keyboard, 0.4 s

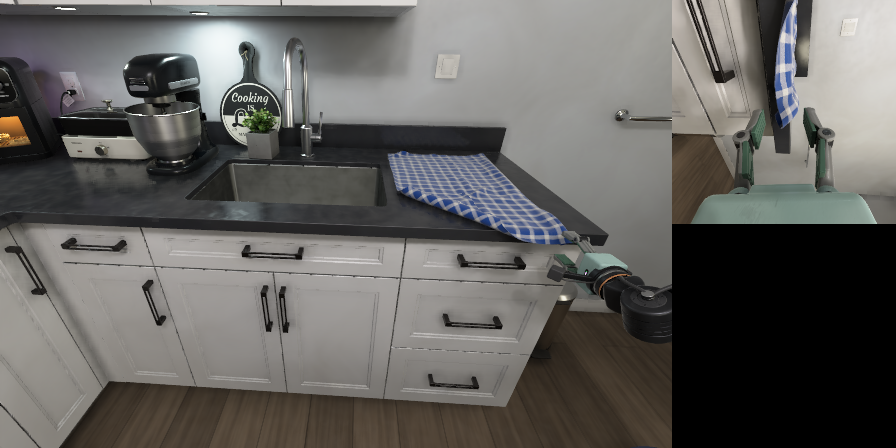R 540 405 605, 6 8 99, 0 -100 8, 50. Base. Camera 1314, 0 50 87, 100 -1 0

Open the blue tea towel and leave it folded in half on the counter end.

> a19 r27 w1 k11 j1
